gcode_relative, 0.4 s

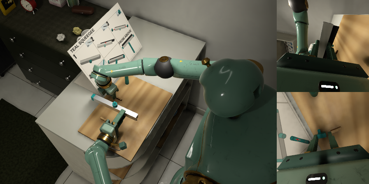R 628 -132 28, -3 -15 -99, -98 21 0, 34. L 474 -7 143, 1 -100 -1, 0 1 -100, 25. Base. Camera 131 428 1090, 29 -49 -82, -88 -48 -2

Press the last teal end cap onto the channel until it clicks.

T1 G91 G1 X-0.3 Y-0.8 Z0.2 A0.0 B0.0 C0.0 S0.0
T2 G91 G1 X0.0 Y0.0 Z0.0 A0.0 B0.0 C0.0 S0.0
